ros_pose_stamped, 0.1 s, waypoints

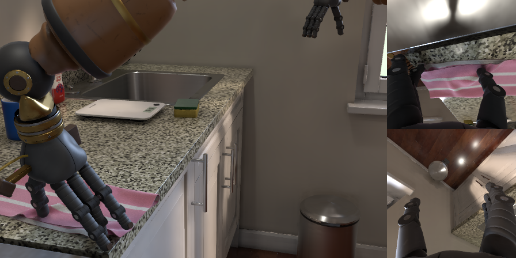R 698 -238 1114, 0 0 -100, 0 100 0, 126, tips 0 -75 145, 23 74 147, 0 74 147, -23 74 147. L 174 811 935, 11 -20 -97, 88 47 0, 107, tips 0 63 148, 23 -91 139, 0 -62 150, -23 -91 139. Camera -432 949 1263, 82 -48 -30, -50 -86 0
right_pose: {position: {x: 0.6982, y: -0.2385, z: 1.1139}, orientation: {x: 0.000, y: -1.000, z: -0.001, w: 0.000}}
right_gripper: {position: 0.1261}
right_thumb: {thumb_x: 0.0000, thumb_y: -0.0753, thumb_z: 0.1451}
right_index: {index_x: 0.0230, index_y: 0.0736, index_z: 0.1467}
right_middle: {middle_x: 0.0000, middle_y: 0.0736, middle_z: 0.1467}
right_ring: {ring_x: -0.0230, ring_y: 0.0736, ring_z: 0.1467}
left_pose: {position: {x: 0.1740, y: 0.8109, z: 0.9348}, orientation: {x: 0.511, y: 0.852, z: -0.056, w: 0.099}}
left_gripper: {position: 0.1068}
left_thumb: {thumb_x: 0.0000, thumb_y: 0.0630, thumb_z: 0.1478}
left_index: {index_x: 0.0230, index_y: -0.0908, index_z: 0.1388}
left_middle: {middle_x: 0.0000, middle_y: -0.0615, middle_z: 0.1495}
left_ring: {ring_x: -0.0230, ring_y: -0.0908, ring_z: 0.1388}

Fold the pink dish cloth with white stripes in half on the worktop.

right_pose: {position: {x: 0.6989, y: -0.2368, z: 1.1145}, orientation: {x: 0.000, y: -1.000, z: 0.000, w: 0.000}}
left_pose: {position: {x: 0.1725, y: 0.8149, z: 0.9290}, orientation: {x: 0.499, y: 0.859, z: -0.051, w: 0.101}}
left_gripper: {position: 0.1082}
left_thumb: {thumb_x: 0.0000, thumb_y: 0.0644, thumb_z: 0.1468}
left_index: {index_x: 0.0230, index_y: -0.0899, index_z: 0.1393}
left_middle: {middle_x: 0.0000, middle_y: -0.0617, middle_z: 0.1489}
left_ring: {ring_x: -0.0230, ring_y: -0.0900, ring_z: 0.1393}
